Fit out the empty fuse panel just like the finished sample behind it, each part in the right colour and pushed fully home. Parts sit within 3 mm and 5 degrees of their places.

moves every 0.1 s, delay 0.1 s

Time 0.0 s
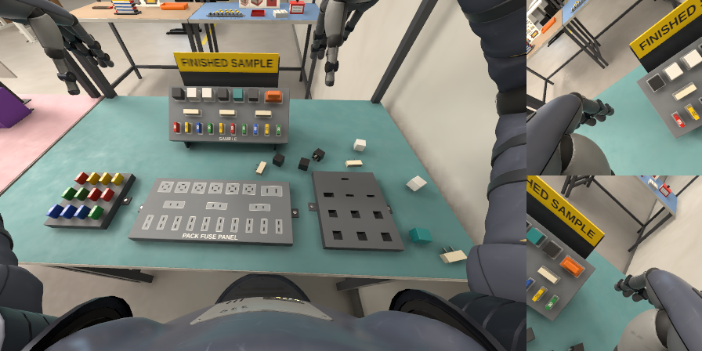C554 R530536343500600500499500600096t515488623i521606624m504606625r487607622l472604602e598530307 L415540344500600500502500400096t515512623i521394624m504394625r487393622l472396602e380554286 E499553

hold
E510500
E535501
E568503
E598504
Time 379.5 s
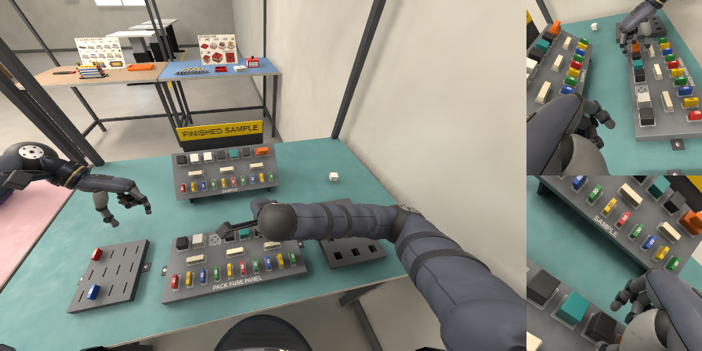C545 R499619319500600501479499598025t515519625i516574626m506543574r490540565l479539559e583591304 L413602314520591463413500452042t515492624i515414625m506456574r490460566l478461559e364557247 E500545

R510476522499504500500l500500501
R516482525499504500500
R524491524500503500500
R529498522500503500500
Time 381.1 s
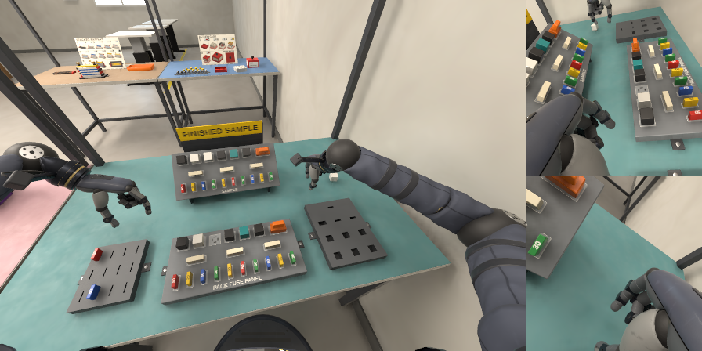C545 R546612358500600499496501600025t515519625i515574626m506543574r490540566l478539560e614579290 L413603314520591463413500452042t515492624i515414625m506456574r490460566l478461559e364557246 E500545

R530501522501503500500
R530501522500503500500
R530500523500503500500
R531501523501503499500
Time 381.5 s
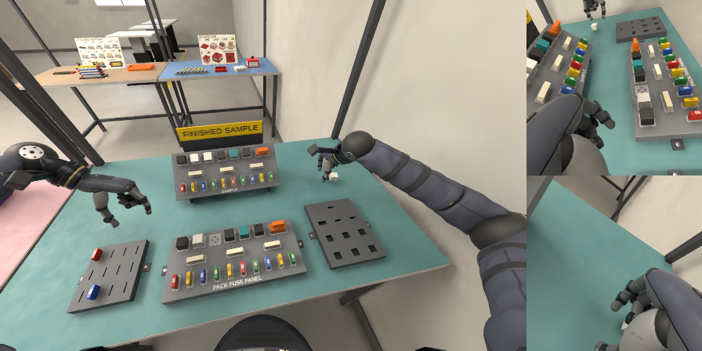C545 R559613368500600500500500600025t515519625i515574626m506543574r490540566l478539560e616578288 L413603314520591463413500452042t515492624i515414625m506456574r490460566l478461559e364557246 E500545

R530507522501503499500e504496498
R528512520500502500500
R525513518500502500500
R521512515
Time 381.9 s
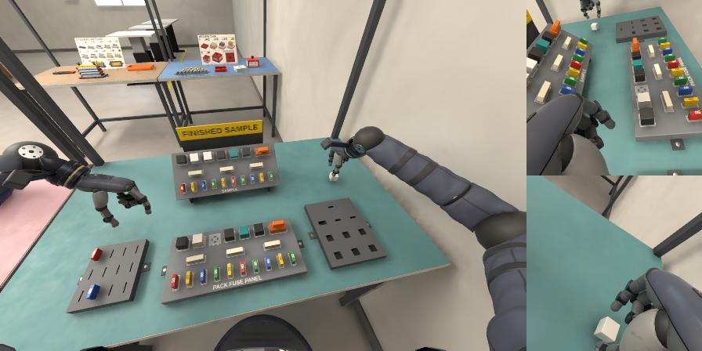C545 R571616377500600499504501600025t515519625i515574626m506543574r490540566l478539560e617577287 L413602314520591463413500452042t515492624i515414625m506456574r490460566l478461559e364557246 E500545

R515510511501501500500
R509507506
R504503503
R502501501
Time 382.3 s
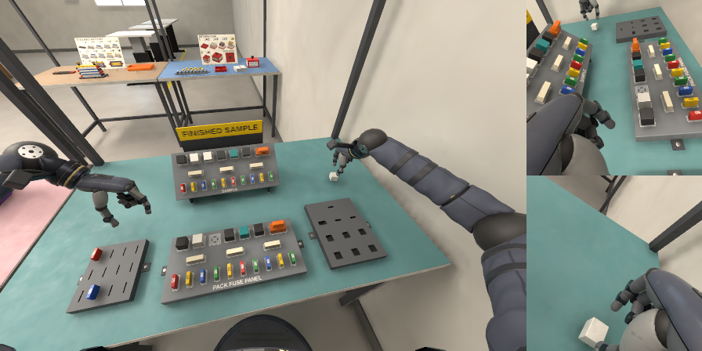C545 R576620380500600500505500600025t515519625i515574626m506543574r490540566l478539560e617578287 L413602314520591463413500452042t515492624i515414625m506456574r490460566l478461559e364557246 E500545

hold
hold
R500503499500501500500
R500507499
R499511498500501500500
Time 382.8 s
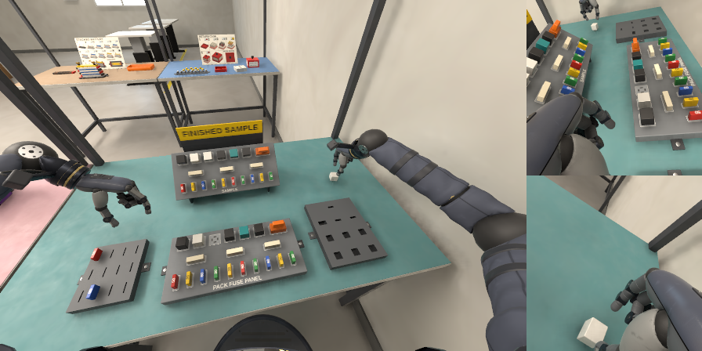C545 R576621380500600500506500600025t515519625i515574626m506543574r490540566l478539560e617578287 L413602314520591463413500452042t515492624i515414625m506456574r490460566l478461559e364557246 E500545

R499514498
R499515498500502500500
R500513498
R500509499
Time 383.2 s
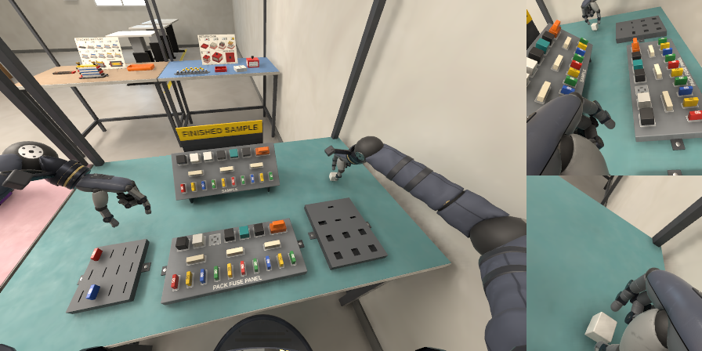C545 R576626380500600500508500600025t515519625i515574626m506543574r490540566l478539560e617581286 L413602314520591463413500452042t515492624i515414625m506456574r490460566l478461559e364557246 E500545

R500505499
R500502500
R500501500
hold
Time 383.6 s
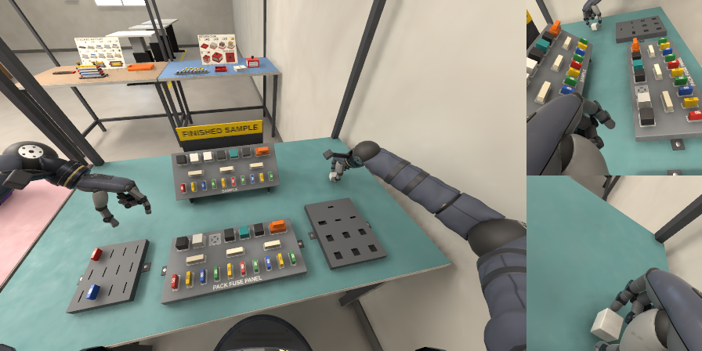C545 R576629379500600500508500600025t515519625i515574626m506543574r490540566l478539560e616581286 L413602314520591463413500452042t515492624i515414625m506456574r490460566l478461559e364557246 E500545

hold
Rt500505500i500495500
Rt500506500
Ri500494500
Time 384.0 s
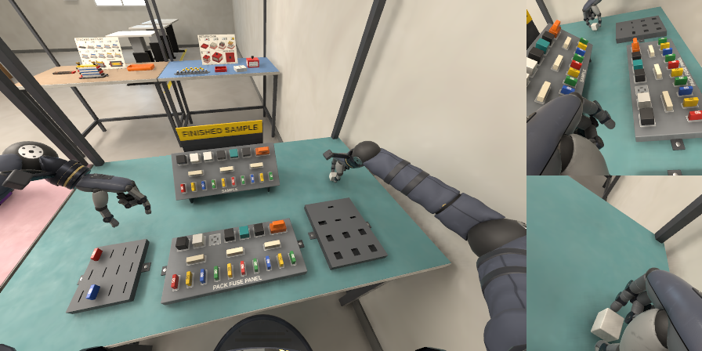C545 R576629379500600500508500600020t515522625i515571626m506543574r490540566l478539560e616581286 L413602314520591463413500452042t515492624i515414625m506456574r490460566l478461559e364557246 E500545

Rt500505500i500494500
Rt500505500i500494500
Rt500505500i500494500
Rt500502499i500497499
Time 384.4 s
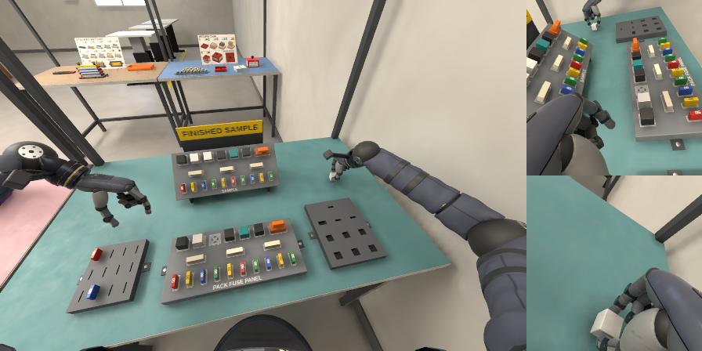C545 R576629379500600500508500600014t515526625i515566626m506543574r490540566l478539560e616581286 L413602314520591463413500452042t515492624i515414625m506456574r490460566l478461559e364557246 E500545

Rt500507498i501492498m500500499r500500499l501500499
Rt501512496i502488496m500500497r500500497l501500497
Rt501514496i502487496
Ri502486496m500500497r500500497l501500497
R500498500i502487496m500500497r500500497l501501497
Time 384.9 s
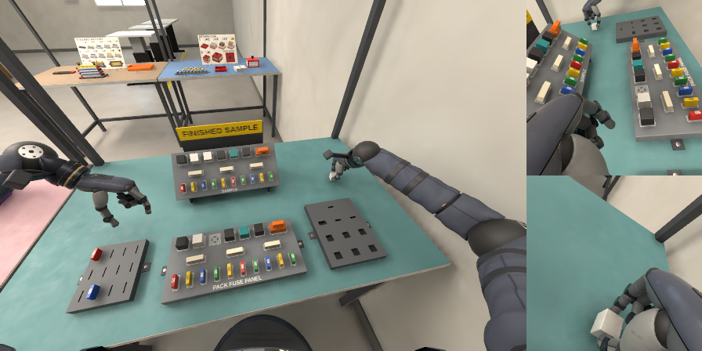C545 R576629379500600500508500600012t515527624i515565625m507543571r490540563l479539557e616581286 L413602314520591463413500452042t515492624i515414625m506456574r490460566l478461559e364557246 E500545

R500492500m500500497
R500484500m500500497r500500497l500500498
R498474498t501513497m500500497r500501497l500500498
R494469495
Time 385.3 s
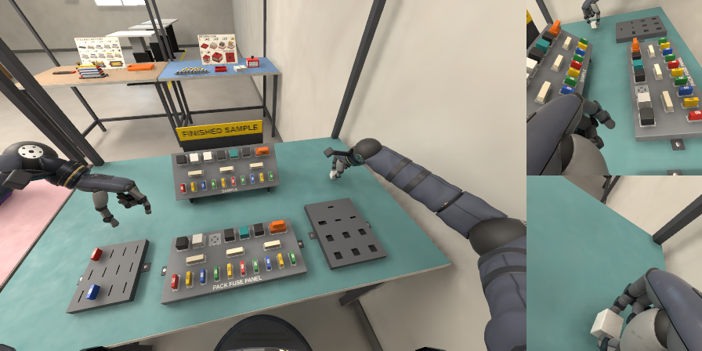C545 R576624379500600500508500600012t515527624i515565625m507544567r490540560l479539554e617579286 L413602314520591463413500452042t515492624i515414625m506456574r490460566l478461559e364557246 E500545

R484473489499498500500m500500497r500501498l500501498
R475481483499497500500e501492502
R470485480500496500500
R469487479500496500500m500501498r499501499l500501499
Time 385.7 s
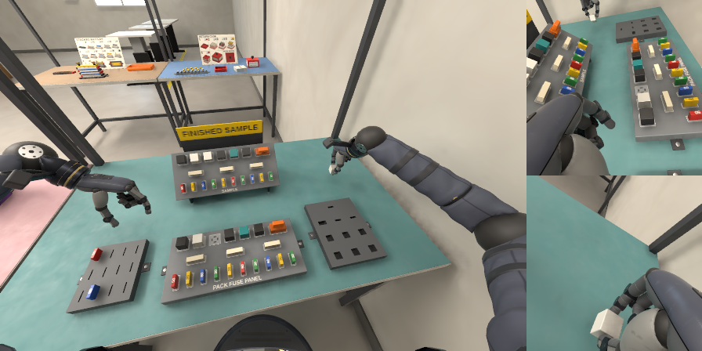C545 R568614374500600500505500600012t515527624i515565625m507544564r490541557l479540552e617576287 L413602314520591463413500452042t515492624i515414625m506456574r490460566l478461559e364557246 E500545

R469487478500496500500
R469486478500496500500
R468491479499497500500r500501499l500501500
R467497480499497500500
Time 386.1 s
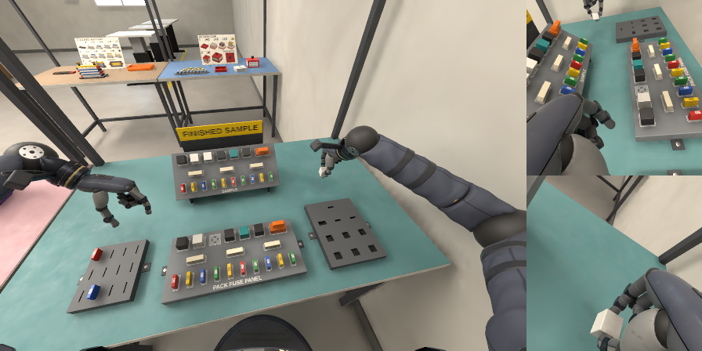C545 R554608364500600501499499600013t515527624i515565625m507545563r490542557l478541551e615576290 L413603314520591463413500452042t515492624i515414625m506456574r490460566l478461559e364557246 E500545

R466500480
R466500479500498500500
R466500479500498500500e486502512
R466500479500498500500
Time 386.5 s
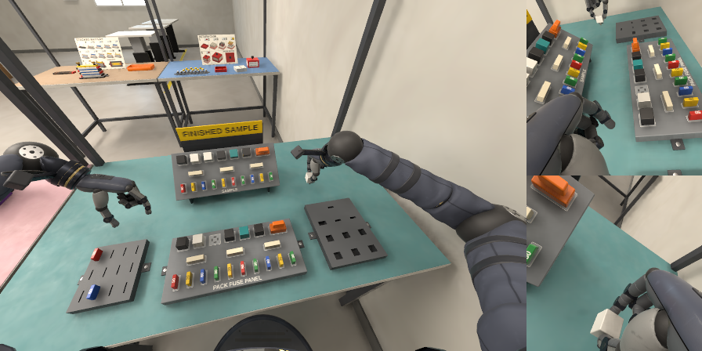C545 R539608355501600500496500600013t515527624i515565625m507545563r490543556l478542551e609578294 L413603314520591463413500452042t515492624i515414625m506456574r490460566l478461559e364557246 E500545

R465500480499498500500
R465500480499498500500
R465499481500498500500
R465499480500497500500
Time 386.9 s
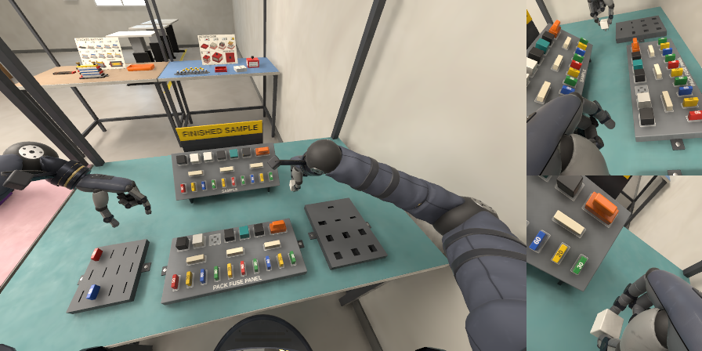C545 R524608347501600500493500600013t515527624i515565625m507545563r490543556l478542551e600581300 L413603314520591463413500452042t515492624i515414625m506456574r490460566l478461559e364557246 E500545

R466499480
R466500479500498500500
R466500479500498501500e472502512
R466500480500498500500
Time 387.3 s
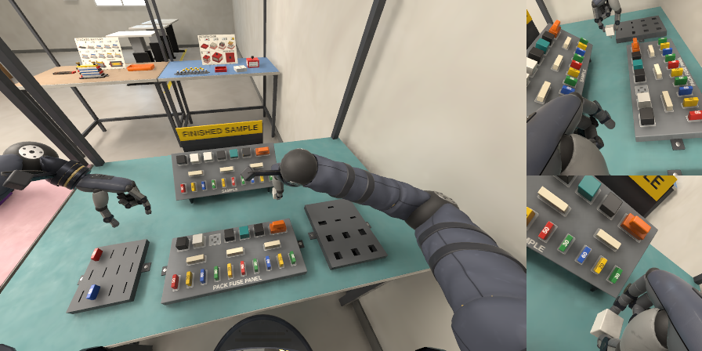C545 R509608338500600500490500599013t515527624i515565625m507545563r490543556l478542551e588583306 L413602314520591463413500452042t515492624i515414625m506456574r490460566l478461559e364557246 E500545

R466499480500498500500
R466500479499497500500
R466500480e467498509
R466500480500498500500e468486511
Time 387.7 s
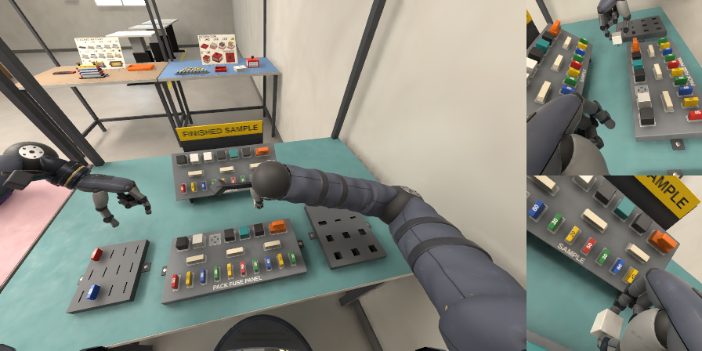C545 R494608329500600500486500599013t515527624i515565625m507545563r490543556l478542551e573583310 L413603314520591463413500452042t515492624i515414625m506456574r490460566l478461559e364557246 E500545

R466499480500498500500e470477513
R466499480500498501500e469474511
R467503480e468475509
R467508480e466479506
